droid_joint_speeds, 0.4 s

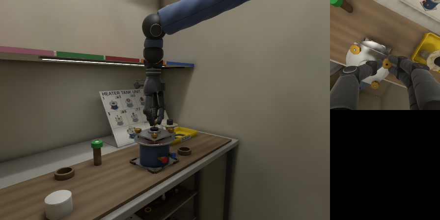R joints 112 25 -130 79 -63 25 -148, 921 -238 167, 0 0 -100, 35 -94 0, 12, tips 0 -17 175, 15 17 177, -15 19 177. Torso joints 723. Base. Camera 369 310 344, 66 -73 -17, -74 -67 1

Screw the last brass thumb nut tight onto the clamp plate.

[-0.03, 0.00, 0.00, 0.00, 0.02, -0.02, 0.01, 1.00, 0.000, 0.000, 0.000, 0.000, 0.000, 0.000, 0.000, 0.000, 0.000, 0.000, 0.000, 0.000, 0.000]
